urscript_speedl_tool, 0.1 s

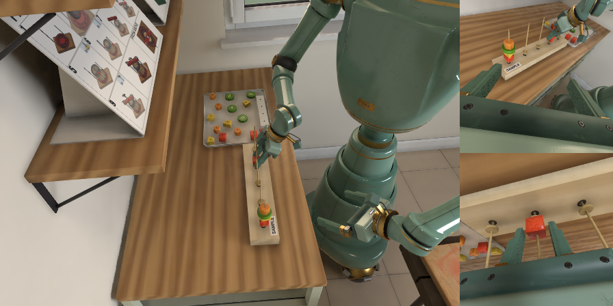R 42 879 810, -47 88 -2, 4 0 -100, 40. L 232 747 502, -61 45 65, 73 0 68, 110. Camera 1719, -5 72 69, 100 6 0

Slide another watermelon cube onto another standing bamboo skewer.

speedl(in_tool([0.028, -0.002, -0.071, 0.00, 0.00, 0.00]), a=5) # right
rq_move(162) # right
speedl(in_tool([0.000, 0.000, 0.000, 0.00, 0.00, 0.00]), a=5) # left
rq_move(0) # left
